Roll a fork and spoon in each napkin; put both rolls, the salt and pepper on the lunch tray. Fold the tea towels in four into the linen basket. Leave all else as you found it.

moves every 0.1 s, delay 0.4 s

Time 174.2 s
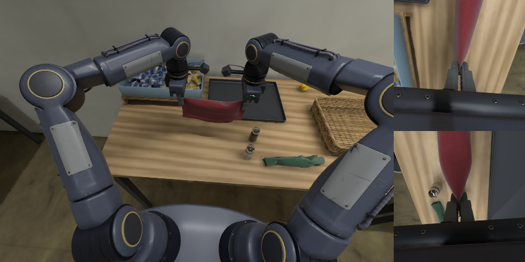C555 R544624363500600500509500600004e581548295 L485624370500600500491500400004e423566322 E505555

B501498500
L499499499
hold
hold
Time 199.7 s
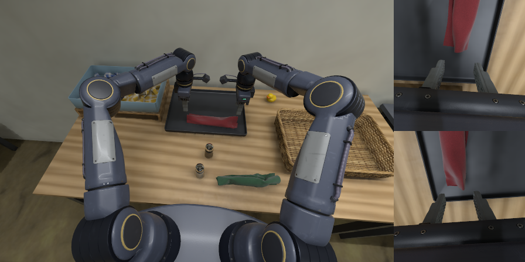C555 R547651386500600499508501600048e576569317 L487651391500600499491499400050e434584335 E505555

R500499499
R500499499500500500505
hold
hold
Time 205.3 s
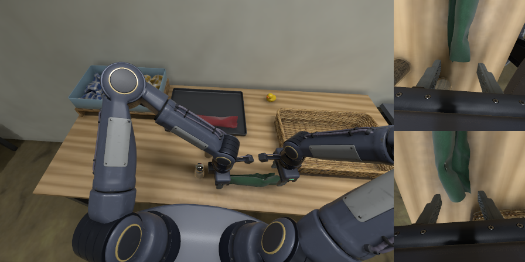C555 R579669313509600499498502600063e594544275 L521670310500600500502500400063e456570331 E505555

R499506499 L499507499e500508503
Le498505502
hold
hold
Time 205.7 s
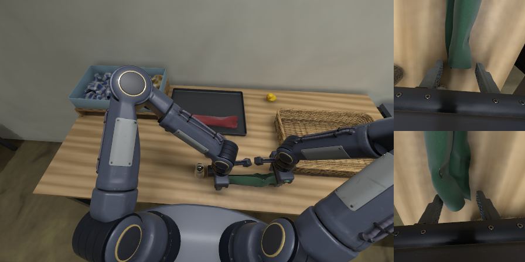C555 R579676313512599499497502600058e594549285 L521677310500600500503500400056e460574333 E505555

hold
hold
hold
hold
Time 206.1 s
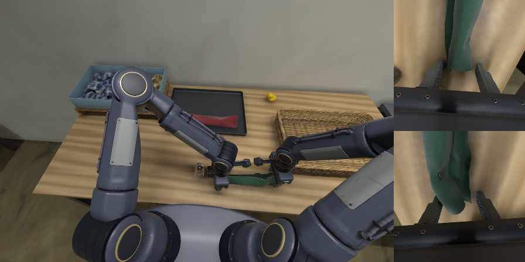C555 R579676313512599499497502600058e594549285 L521677310500600500503500400056e459575333 E505555

R499499499500500499496 L500500499500500500496
hold
R499499499500500500500
L499499500
hold
R500500500500500500496 L499499499500500499496
hold
R499499499500500500496 L499499499500500500496
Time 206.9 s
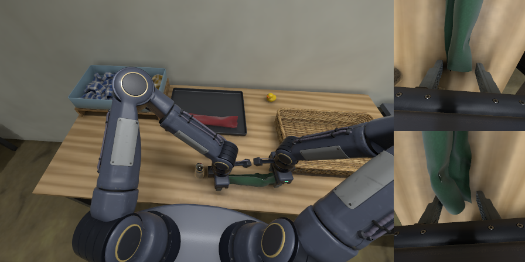C555 R579676313512599499497502600058e594549285 L521677310500600500503500400056e460575333 E505555

hold
R499499499500500500496 L499500499500500500496
L499500499
R499500499500500500496 L499500499500500500496
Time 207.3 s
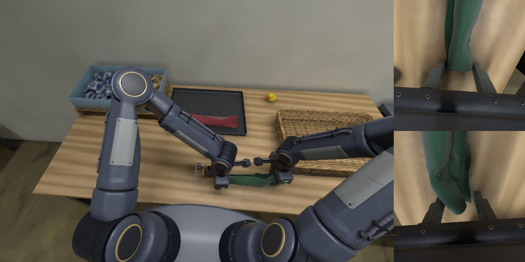C555 R579676314512599499497502600046e594549285 L521677310501600500503500400044e459575333 E505555

hold
R499499499500500500496 L500499499500500500496
hold
R500499499500500500496 L499499499500500500497
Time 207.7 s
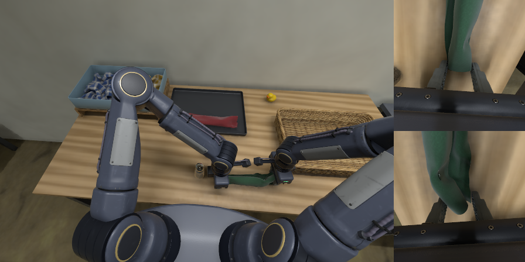C555 R579676314512599498497502600042e594549285 L521677310500600500503500400040e459575333 E505555

hold
hold
R499499499501500499496 L499500499500500500496
hold
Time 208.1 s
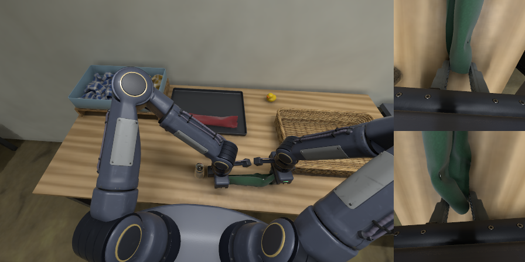C555 R579676313512599498497502600030e594549285 L521677310500600500503500400029e459575333 E505555

R499499500500500500496 L499500499501500500496
hold
R499500499500500500496 L500499500500500500496
hold
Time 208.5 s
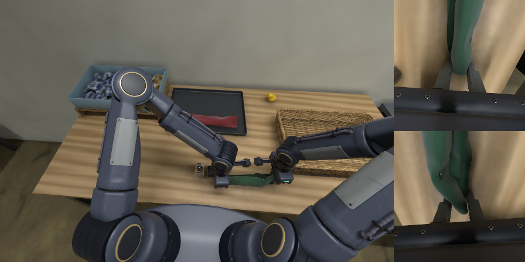C555 R579676313512599499497501600026e594549285 L521677310500600500503500400025e459575333 E505555

R499499499500500500496 L499500499500500500496
hold
R500499499500500500496 L499499499500500499496
hold
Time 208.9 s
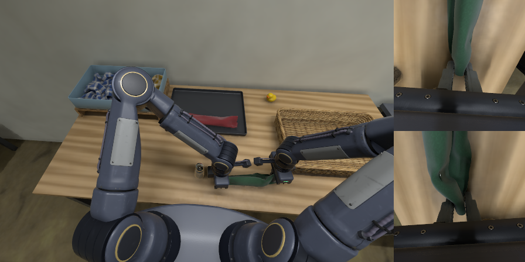C555 R579676313512599499497502600018e594549285 L521677310500600500503500400017e459575333 E505555

R499500500500500500497 L499500499500500500497
L500500499
R499499499500500500497 L500500499500500500497
hold
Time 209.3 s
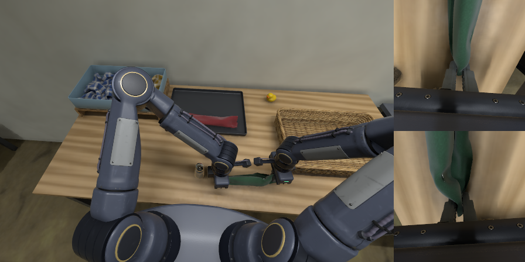C555 R579676313512599498497502600010e594549285 L521677310500600500503500400009e459575333 E505555

L499499499
hold
hold
R499500499500500500505 L499500499500500500505
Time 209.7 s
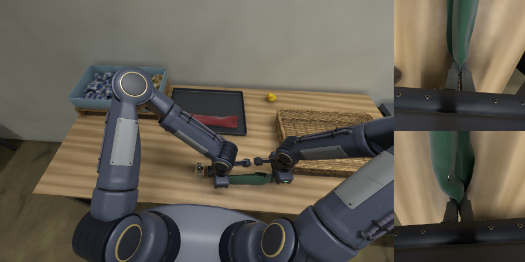C555 R579676313512599498497502600004e594549285 L521677310500600500503500400002e459575333 E505555

hold
hold
hold
hold
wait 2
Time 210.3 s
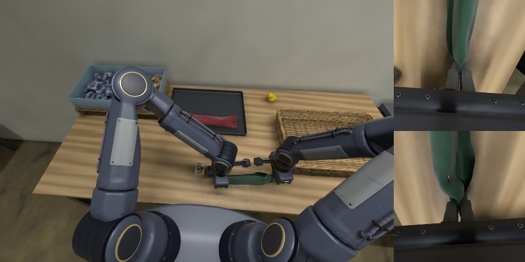C555 R579676313512599498497502600004e594549285 L521677310500600500503500400003e459575333 E505555

R500493499 L499494499
R500487499 L499488499
R499485499 L499485499
R499485499 L498485500
R499485499 L498486499
R499485499 L499486499
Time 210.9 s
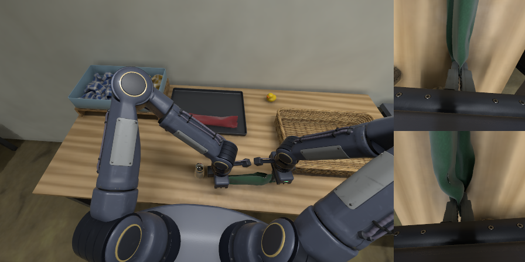C555 R579676313512599498497502600004e594548284 L521676310500600500503500400003e459574333 E505555

R499486499 L499486499
R500486500 L499485500
R500486500 L499485499
R500486499 L498487499
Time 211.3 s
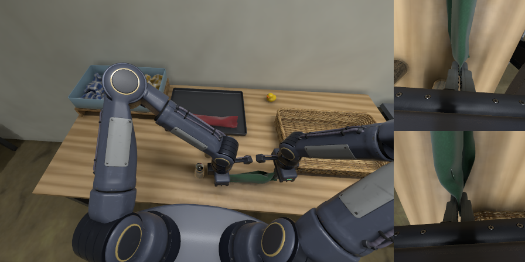C555 R579669313512599498497502600004e592544277 L520669310500600500503500400003e456570331 E505555

R499491498 L498492499
L499497499
hold
hold
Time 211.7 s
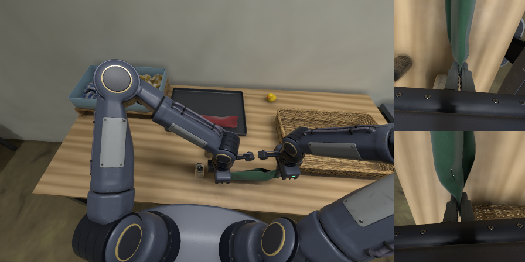C555 R579664314512599498497502600004e591542273 L520664310500600500503500400003e454567329 E505555

hold
R499490505 L499490506500501500500e493500501
R499480511500501499500 L499480513e488497499
R499476514 L498476516e487495497
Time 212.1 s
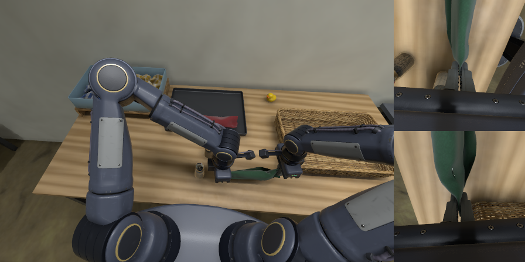C555 R579662313512599498497502600004e591541271 L520662310500600500503500400003e453566328 E505555

R499476514 L499477515
R499477514 L500477515500501500500
R499476515501501500500 L499476516
R499476514 L499476515500501500500
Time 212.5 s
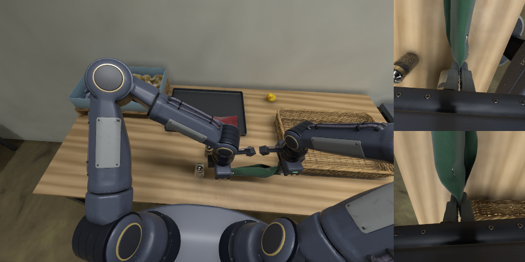C555 R579658316512599498498502600004e590540269 L520658313500600500502500400003e451566328 E505555

R498478514500501500500 L498479515
R494485518 L494485519501501500500
R490493522500501500500 L490492524
R488496525 L488495527500501500500e487507503
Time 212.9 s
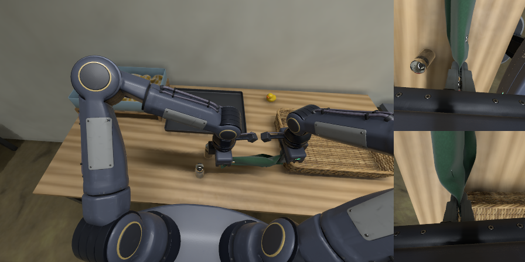C555 R579647323512599499499501600004e588538266 L520647321500600500501500400003e446563326 E505555

R487495525500502500500 L487496527500501500500
R487495524 L487496527500501500500
R488495524 L488496527501501500500
R489496524501501500500e502511523 L488496526501502500500
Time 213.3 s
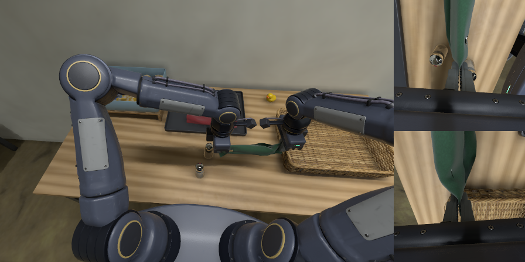C555 R576642332512599498500502600004e589540272 L517642330500600500500500400003e441563326 E505555

R489496525 L487496526
R489496525500501500500 L487496527500501500500
R487495524500501500500 L487496527500501500500
R487495524500502500500 L488496526e495509505
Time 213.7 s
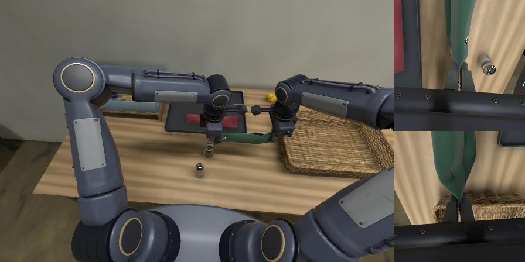C555 R572640341512599498502502600004e588542279 L513640341500600500498500400003e438564326 E505555

R487496525 L488496527501501500500
R488502526501501500500 L488501528
R488506526 L488506528501501500500
R488508526501501500500 L488509529501502500500
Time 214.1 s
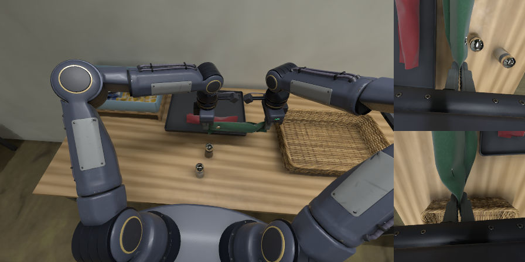C555 R566638354512599498504502600004e587548290 L507639354500600500496500400003e434567327 E505555

R488509526 L488509529
R488509526502501500500 L488509529501501500500
R488509526502502500500 L488509529502501500500e501516508
R488509526 L487509529
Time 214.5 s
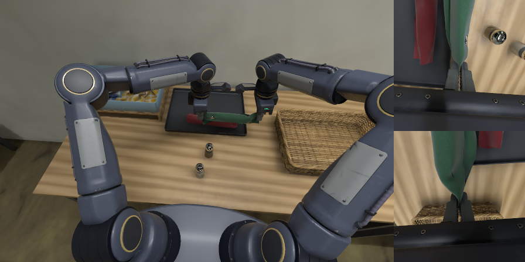C555 R562639364512599498505502600004e585552298 L503639365500600500495500400003e434570329 E505555

R488509526501501500500 L488509528501501500500
R488508526 L488508529501502500500
R488508526501501500500 L489508529
R488509526502501500500 L489508528502501500500
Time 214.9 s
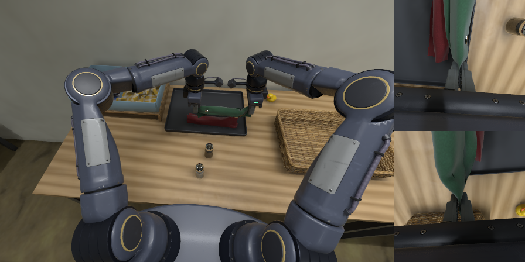C555 R556644377512599499508500600004e578561310 L497644379500600502493502400003e434577332 E505555

R489510526502501499500 L489509528
R493512525 L493511526502501500500
R498515524502501500500 L498515525
R501517524 L502517524502500500500
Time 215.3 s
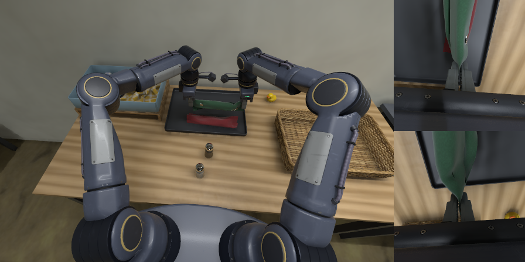C555 R551648388512599499509500600004e571570319 L492648392500600502491502400003e438583335 E505555

R502516525502500500500 L503517523
R502516524502500500500 L502517523502500500500
R502515522502500500500 L501516522503500500500
R501510513502500499500 L501509514
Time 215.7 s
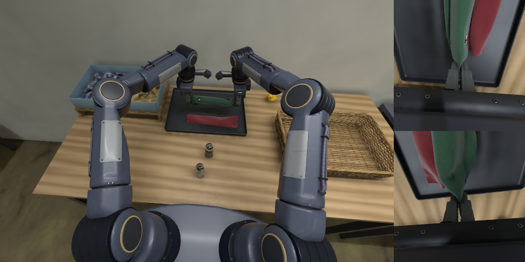C555 R549654399512599501510497599004e564581326 L490654404500600504490504401003e445590338 E505555

hold
hold
R500498498
hold
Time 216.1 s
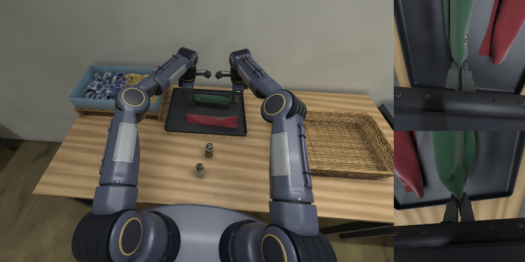C555 R550661409512599503510496599004e557594331 L491661413501600507490507401003e454598340 E505555

hold
hold
hold
R501499497 L500499497
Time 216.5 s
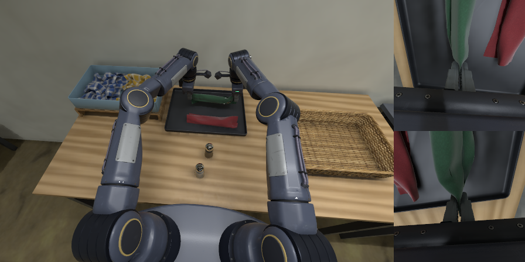C555 R550661410513599504510495599004e557594331 L491661414501600507490507401003e454598340 E505555

hold
R501499497
hold
hold
hold
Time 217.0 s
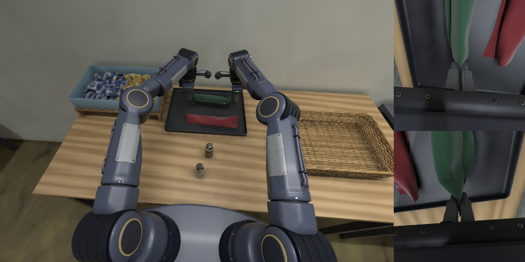C555 R550661410513599504510495599004e557594331 L491661414501600507490507401003e454598340 E505555

R500504500501500500500 L500504500501500499500
R500509503502500500500 L501509503502500499500
R501512504502500500500 L501512504502500500500
R501511504502500500500 L501512503502500500500
R500510498 L499511498500500500500
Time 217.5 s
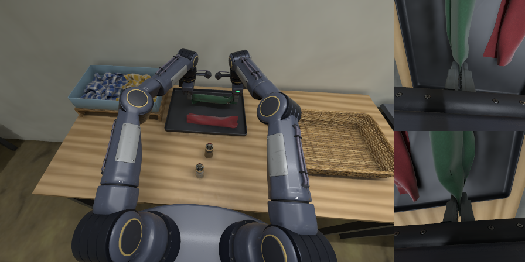C555 R550661410513599504510494599004e557594331 L491661414501600507490507401003e453598340 E505555

R499510493499500500500 L498509494498500500500
R499508491497500501500 L499508491497500500500
R499509490496500501500 L499509491497500500500
R500508490496500500500 L498508491497500501500e500510501
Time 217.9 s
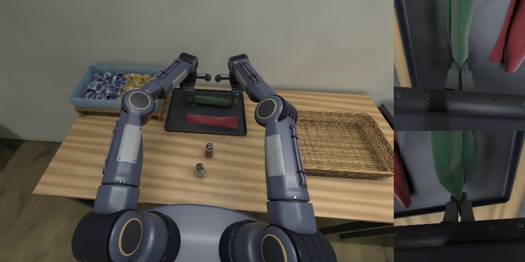C555 R550667412513599506510492599004e557597331 L491667416501600510490510401003e454600341 E505555

R499506490496500500500 L498506490496500501500
R499505490496500500500 L498506489496500500500
R499505491497500501500 L499505491497500500500
R500505495496500501500 L499505495496500501500
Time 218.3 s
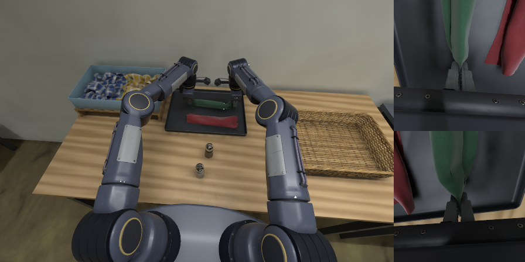C555 R550671409513599502510497599004e558598332 L491671412501600505490505401003e453603341 E505555

R501504498496500501500 L500504499496500501500
R500503498 L501503500497500500500
hold
L500499497
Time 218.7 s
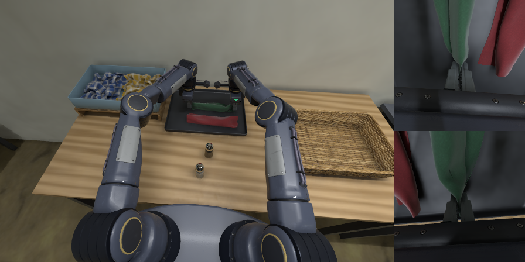C555 R549673406512599496510503599004e557601332 L490674410500600499490499400003e453605341 E505555

hold
hold
hold
hold
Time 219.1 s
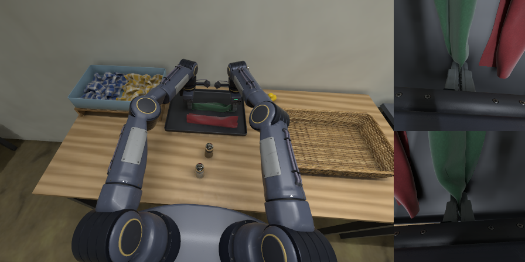C555 R549674406511599494510505599004e555604333 L490675410500600496490496401003e457607341 E505555

R500500498500500500514 L499499498500500500514
R500500498500500500506 L499499498500500500507
R499499498 L500499499
hold
L500499498
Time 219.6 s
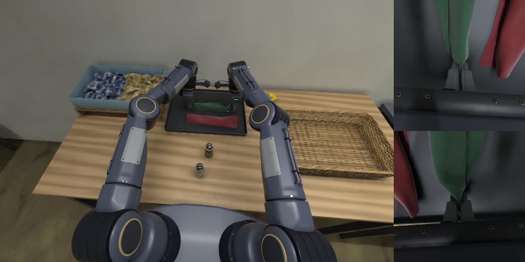C555 R549674406511599494510505599004e554605333 L490675410500600496490496401003e457607341 E505555

R501499498500500500497
hold
R500499497500500500504
hold
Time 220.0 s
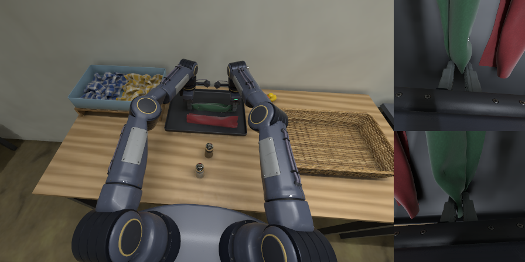C555 R549674406511599494510505599010e554605333 L490675410500600496490496401009e458608341 E505555

hold
R500499498
hold
hold
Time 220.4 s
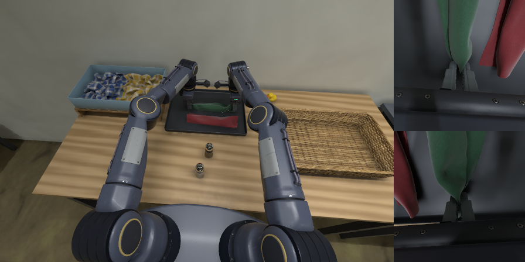C555 R549674406511599493510505599005e554605333 L490675410500600496490496401009e457607341 E505555

hold
hold
hold
hold
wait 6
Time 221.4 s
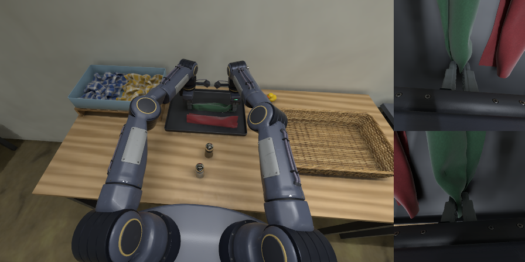C555 R549674406511599494510505599008e554606333 L490675410500600496490496401009e457607341 E505555

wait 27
R500499498500500500510 L500499498500500500509
hold
hold
hold
hold
hold
R500499497500500500510 L500499499501500500510
hold
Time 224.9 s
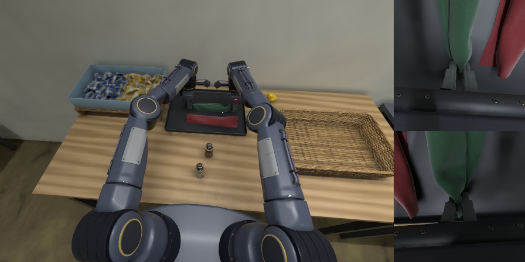C555 R549674407511599493510506599008e553606333 L490675410500600496490496401015e458608341 E505555

R500497498 L499497498500500500500
R500492498501500499500 L499492498500500500500
R499486498502500499505 L499486499501500500505
R499482498 L498483499
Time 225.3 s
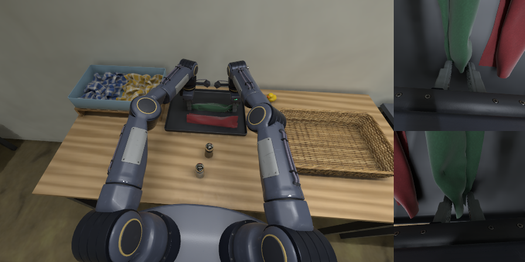C555 R549674406511599493510506599028e553606333 L490675410500600497490497401028e457607341 E505555

R499482498501500500503 L498483498501500500503
R500482496 L499482496
R500482493501500500503 L499482494501500500503
R500482492 L499481494
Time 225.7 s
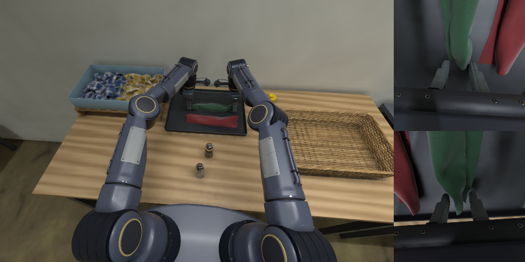C555 R549671407512599495510504599033e554603332 L490671410500600497490497401033e457605341 E505555

R500482493501500500503 L500481494501500500503
R500482494 L500482493
R500482493 L499482493
R499482493 L499482494
